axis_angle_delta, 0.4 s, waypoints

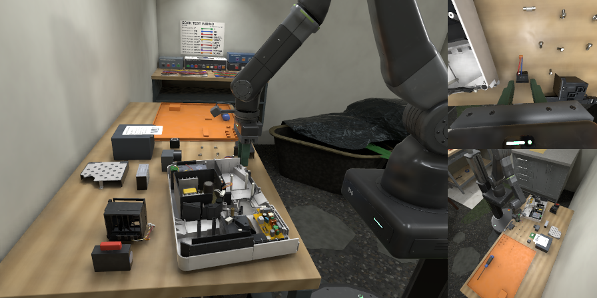R 453 -190 27, 0 0 -100, 9 -100 0, 34. Camera 566 523 379, -7 -91 -41, -100 6 5

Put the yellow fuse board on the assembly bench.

position: -0.1 0.4 5.6; rotation: 0.02 -0.01 -1.00 2.0
